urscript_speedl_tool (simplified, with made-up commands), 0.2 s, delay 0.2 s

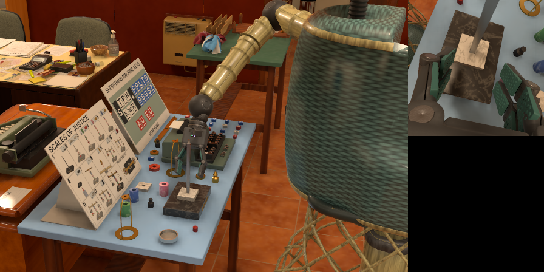R -26 901 1640, -15 79 -59, -97 0 23, 68. Base. Camera 997, 1 42 91, 100 -3 0

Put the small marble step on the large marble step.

speedl(in_tool([0.025, 0.213, -0.041, 0.00, 0.00, 0.00]), a=5)
rq_move(101)
set_base([0.000, 0.000, 0.00])
